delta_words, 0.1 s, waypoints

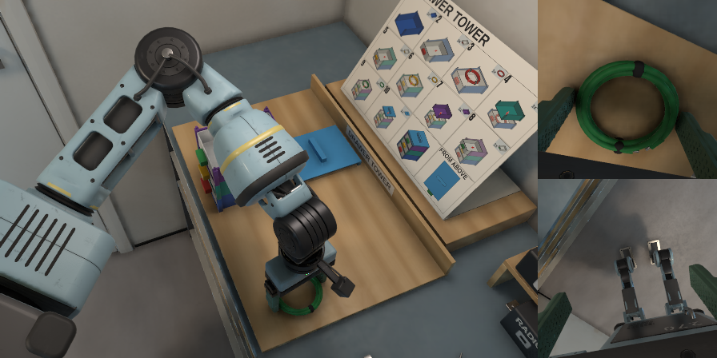R -99 456 25, 0 100 0, -25 0 -97, 110. L 53 777 367, 0 100 0, -84 0 -54, 95. Camera 1644, 0 78 63, 100 0 0

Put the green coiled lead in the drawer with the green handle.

R right 0 cw 1 L up 1 ccw 1 close 14
